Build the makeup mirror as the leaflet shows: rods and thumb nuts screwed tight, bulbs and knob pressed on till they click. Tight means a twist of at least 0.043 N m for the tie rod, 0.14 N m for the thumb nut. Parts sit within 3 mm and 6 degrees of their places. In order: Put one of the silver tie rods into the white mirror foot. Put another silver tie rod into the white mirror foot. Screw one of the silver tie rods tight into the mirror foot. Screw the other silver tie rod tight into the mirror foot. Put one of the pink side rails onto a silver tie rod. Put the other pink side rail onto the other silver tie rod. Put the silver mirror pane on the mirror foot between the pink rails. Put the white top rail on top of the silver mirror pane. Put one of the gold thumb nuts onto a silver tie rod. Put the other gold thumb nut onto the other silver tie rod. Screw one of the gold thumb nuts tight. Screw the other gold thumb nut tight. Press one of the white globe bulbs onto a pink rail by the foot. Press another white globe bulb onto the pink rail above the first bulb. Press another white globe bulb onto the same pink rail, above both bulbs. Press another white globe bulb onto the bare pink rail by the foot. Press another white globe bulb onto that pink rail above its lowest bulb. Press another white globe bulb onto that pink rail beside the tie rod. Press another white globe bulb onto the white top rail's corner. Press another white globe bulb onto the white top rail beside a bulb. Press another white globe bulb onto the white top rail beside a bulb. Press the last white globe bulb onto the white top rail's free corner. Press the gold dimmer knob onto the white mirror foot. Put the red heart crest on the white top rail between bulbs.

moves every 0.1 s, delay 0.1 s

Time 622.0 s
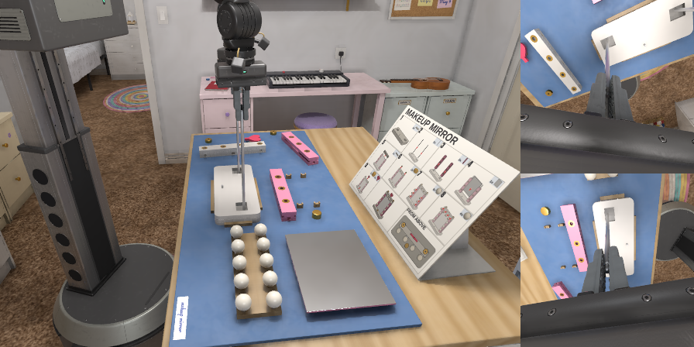C529 R489574452500600500404500472007e439487429 L483573504500600500451500413006e473471553

hold
hold
R504501500500500500523 L502501499500500500523
hold
L502500499
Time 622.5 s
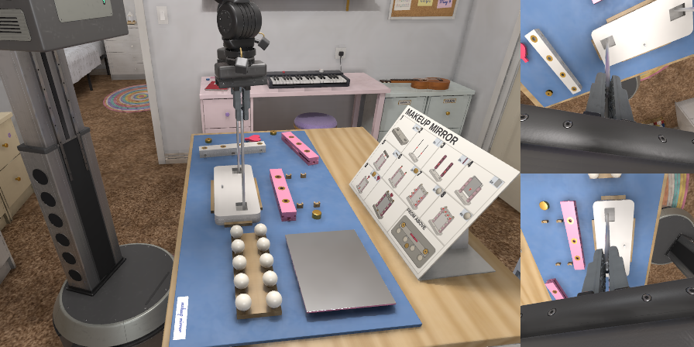C529 R489574452500600500405500470008e439487429 L483573504500600500451500413015e473471553

R503500499 L502500499
R503494499e494484489 L502494499
R503487499e493475490 L503487499
R502480500e492471490 L503479499
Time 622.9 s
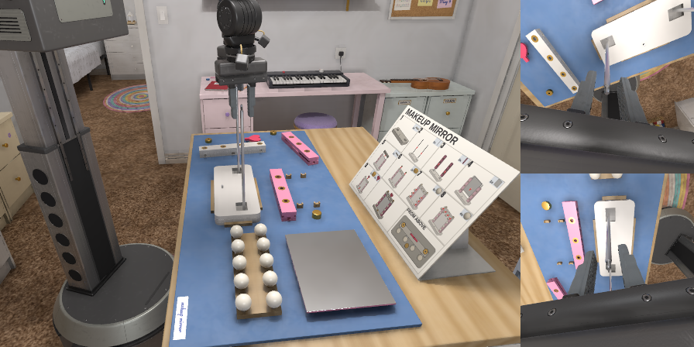C529 R490571452501600500405501470030e439486429 L483570504500600500451500413029e473470554

R502475500 L502475499
R502478500 L501478499
R502485498500500501540e491478490 L499484499
R500498488500500501540e490485483 L489493498
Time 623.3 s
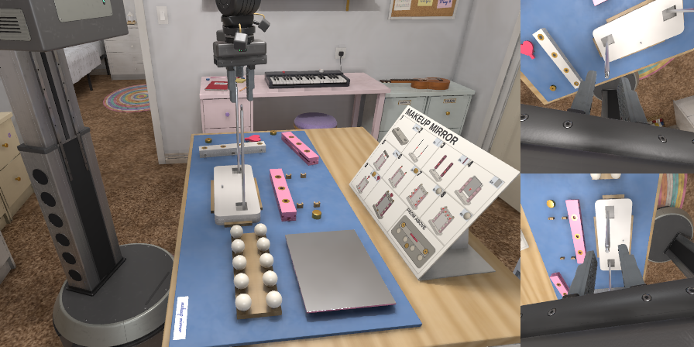C529 R489561452501600500405501470030e438478429 L483561504500600500451500413029e471463555

R497509476500500501540e487492473 L479498496
R492518461500500500530 L473501495
R487522450 L474502495
R485524443 L484502496
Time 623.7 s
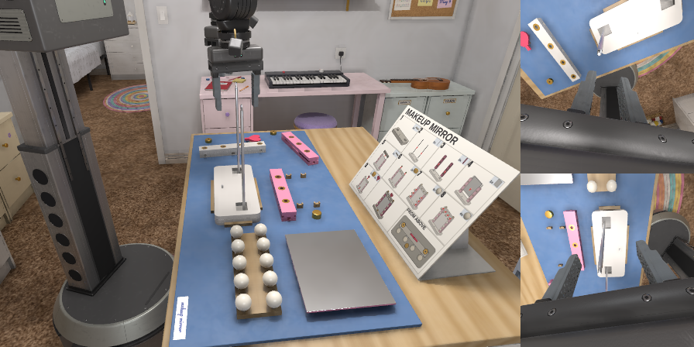C529 R486565441501600499405501470075e435477422 L474559503500600500451500413029e470460556

R485526442
R486526445 L501502499
R487523449500501501500
R490518459e477500470
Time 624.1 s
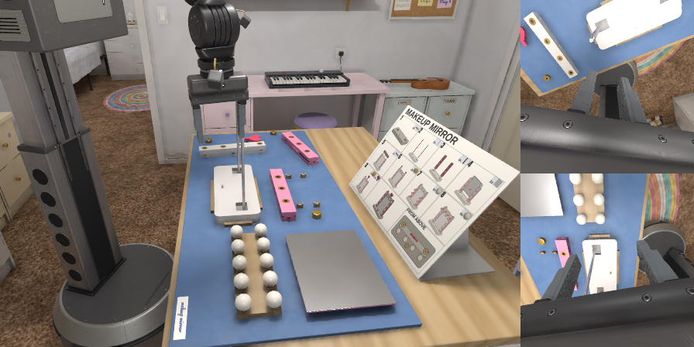C529 R479574418501600500405501469075e428482407 L471559503500600500451500413029e470460555

R494512471e481494478
R498507485e485494483
Re488493487 L502501500
R503502499
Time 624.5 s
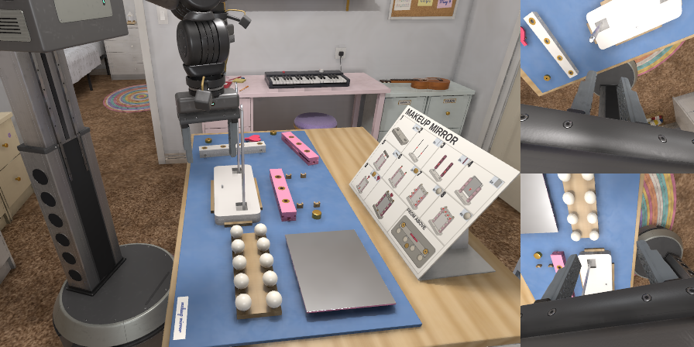C529 R476578408501600500405501470075e424485401 L470559503500600500451500413029e470460555

hold
hold
hold
hold
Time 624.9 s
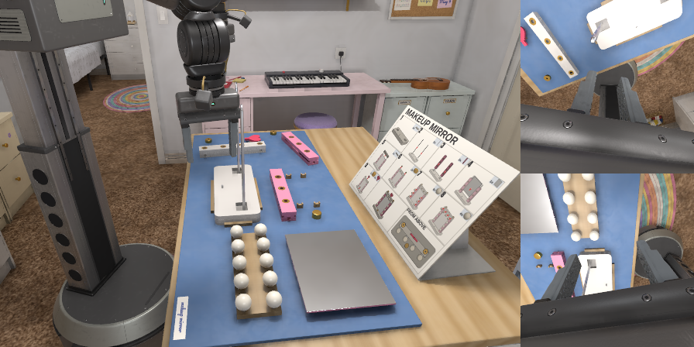C529 R476578408501600500405500470075e424485401 L471559503500600500451500413029e470460555

L501502498
hold
R503502499
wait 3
B500500504
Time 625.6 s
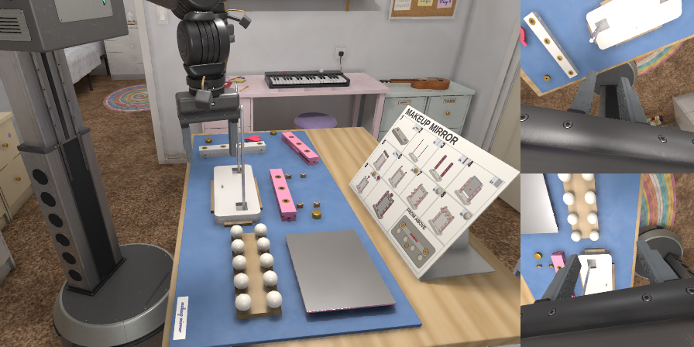C529 R476578408501600500405500470075e424485401 L471559503500600500451500413029e470460555

B500500511
B500500520
B500500528
R504502501 L503502501 B500500535
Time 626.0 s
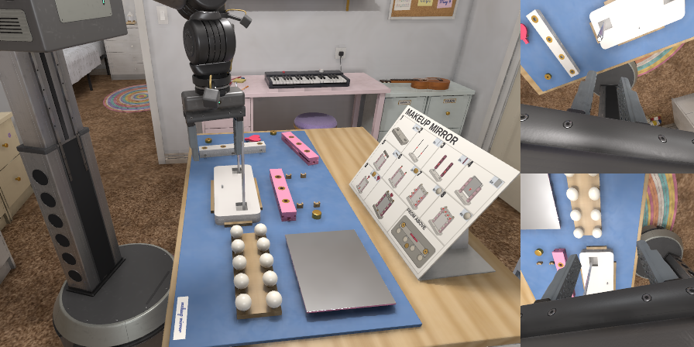C529 R479578411501600500406501467075e428485403 L471559506500600500454500411029e469460559

B500500542
L502502501 B500500548
R503502500 B500500554
B500500561
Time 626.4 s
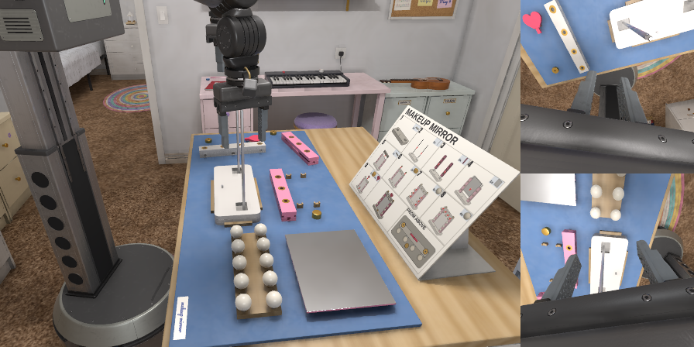C529 R493578428501600500410501456075e443485414 L473559521500600500465500406029e464460573

R503502501500499500500 B500500566
B500500570
B499500574
R503501501 B499500577
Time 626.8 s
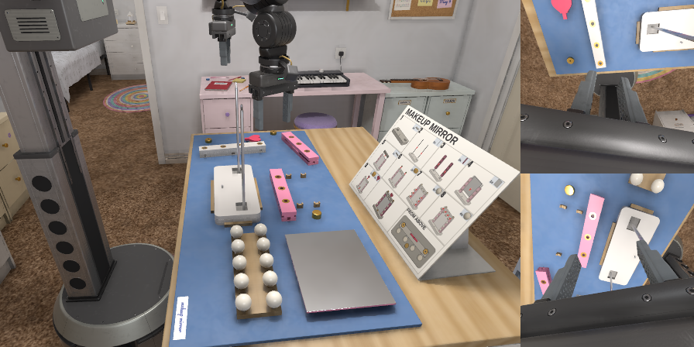C529 R510578459501600500421501438075e463485434 L472559546500600500485500401029e453460595

L501501500 B500500580
B501500581
B502500580
B501500581
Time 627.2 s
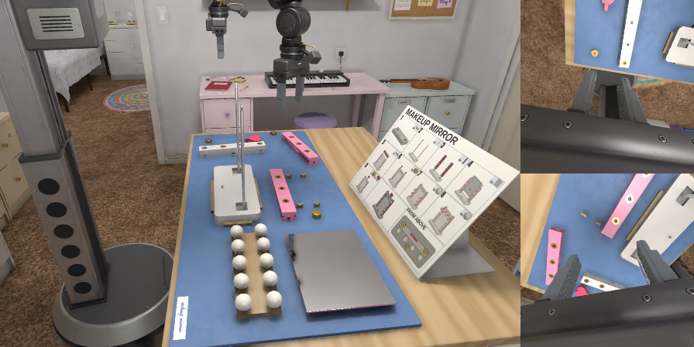C529 R523578500500600500439500421075e482484462 L465560575500600500509500400029e433460618

R493497498 B499500581
B498500580
L497502500 B499500578
B499500575
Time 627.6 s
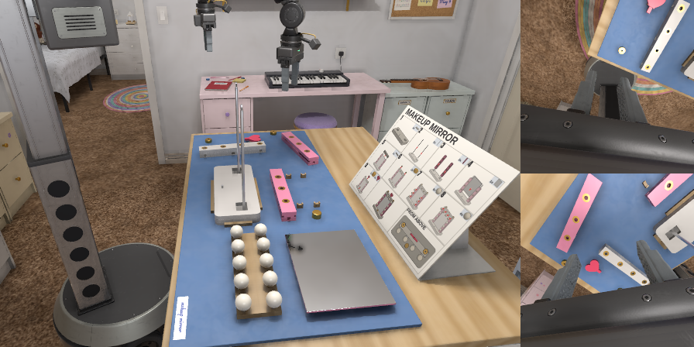C529 R524577542501600501460501408075e495483494 L449558601500600500533500406029e408458635

B499500570
R503507499 B500500566
B500500561
R498503498 B500500555
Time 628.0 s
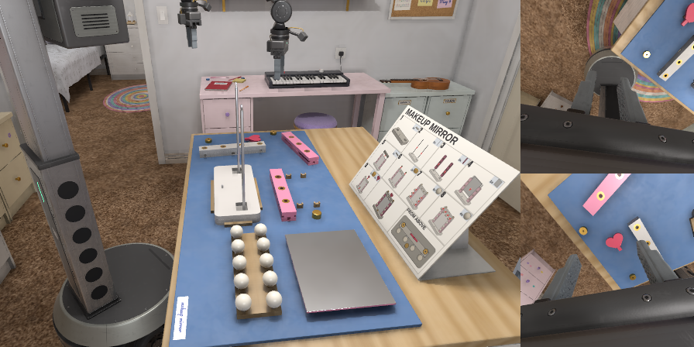C529 R517578580500600500481500402075e498483527 L431559621500600500553500415029e382458645

L499504498 B500500549
R500505499 B500500542
B500500536
R503506498 B500500528
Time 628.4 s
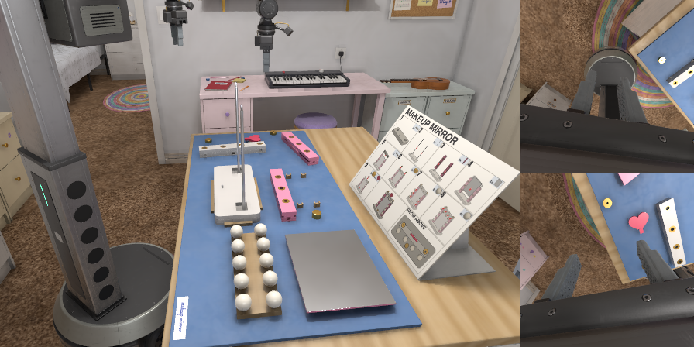C529 R506577605501600500497500400075e497483549 L415559631500600500566500425029e364458648

B500500520
B500500513
R501505498 L500504499
R501505499
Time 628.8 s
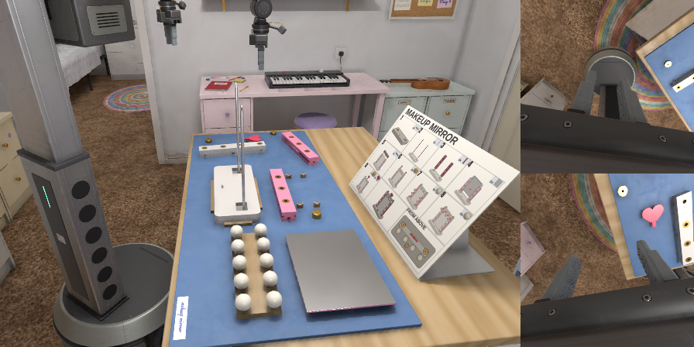C529 R501577615500600500503500400075e495483558 L408559635500600500571500429029e356458649

L502505499
hold
hold
hold
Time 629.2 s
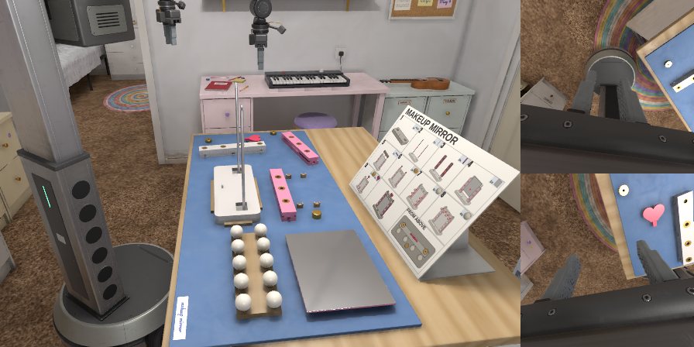C529 R501577615500600501504501400075e495483559 L408559635500600500571500429029e356458648

hold
R504509492502505501500 L500501500
R511518483504511503500
R518530472506518505500
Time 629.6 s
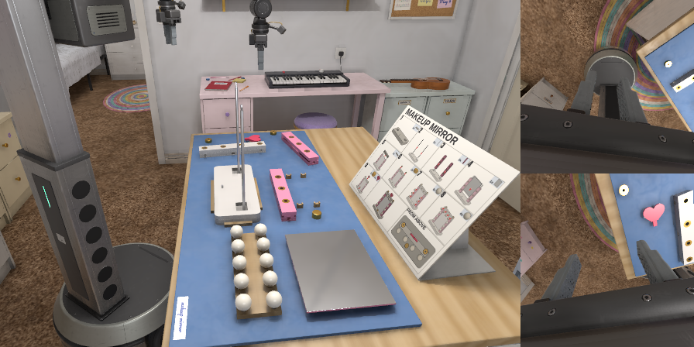C529 R501578614500600501501501400075e496483557 L408558635500600500571500429029e356458648

R523538465508522506500
R525543461508525507500
R526542462509525507500 L500505499
R525542462509525508500
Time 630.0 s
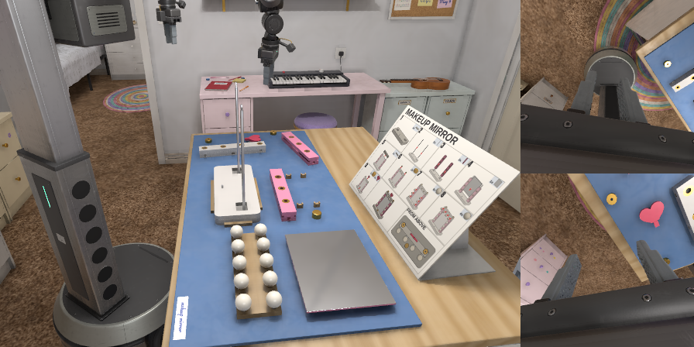C529 R510590601494599512471510405075e506493539 L409558635500600500571500429029e356458648

R524542461508525508500
R523543462507525509500
R523544463507524511500e501526464
R524544463507524512500
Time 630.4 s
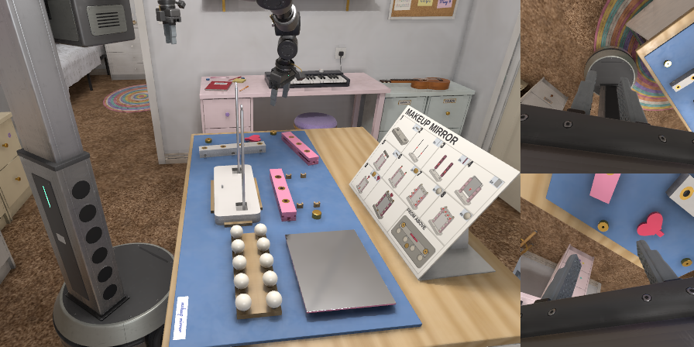C529 R520606585489596526438514422075e510506518 L408558635500600500571500429029e356458648

R526543463507524512500
R526542462507523512500
R525539465507522511500
R520532472505518509500
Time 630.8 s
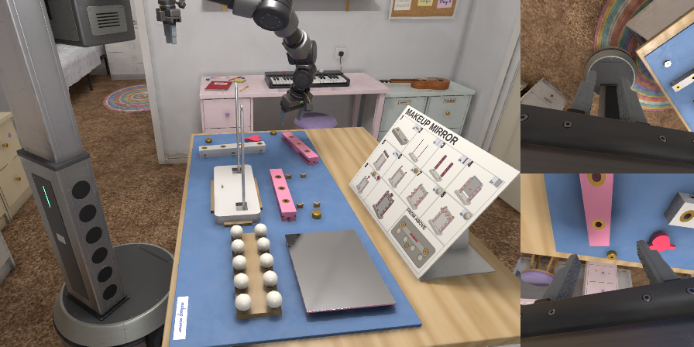C529 R531622570484591539414507449075e508517507 L409558635500600500571500429029e356458648

R514524479504513507500
R506515490
R502509497501502501500
hold
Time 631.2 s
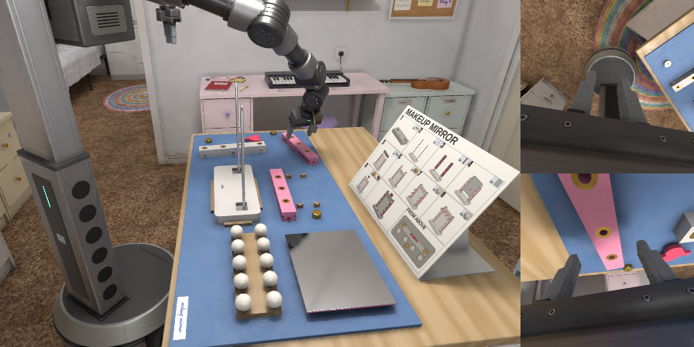C529 R537630560483586547406500466075e506526504 L409558635500600500571500429029e356458648

hold
hold
hold
hold
R499507500
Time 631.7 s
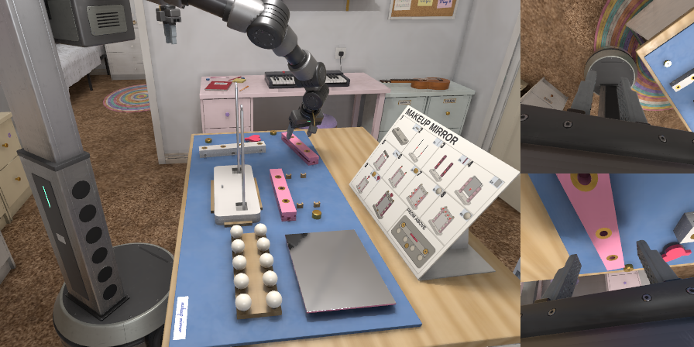C529 R537630561483586548406500467075e506527504 L408558635500600500571500429029e356458648

R498508499
hold
hold
hold
R500512499500500500481
